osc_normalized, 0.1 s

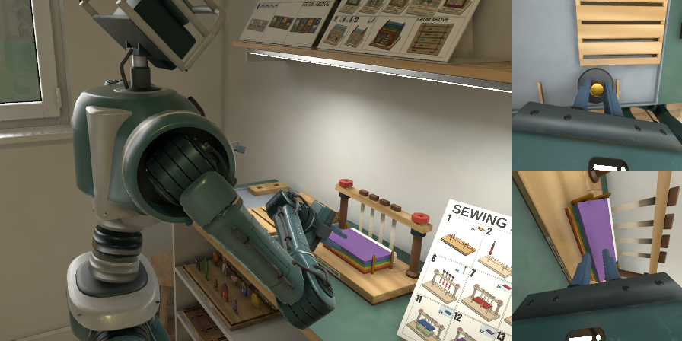R 503 -4 86, 82 8 -57, 57 6 82, 22. L 342 372 86, 30 -5 -95, -16 -99 0, 23. Base. Camera -128 -950 615, 37 88 -30, 92 -38 2

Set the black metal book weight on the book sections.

[-0.014, -0.049, 0.040, 0.006, 0.002, 0.058, 0.60, 0.043, -0.066, 0.025, 0.001, -0.002, -0.006, 1.00, 0.000, 0.000, 0.000]
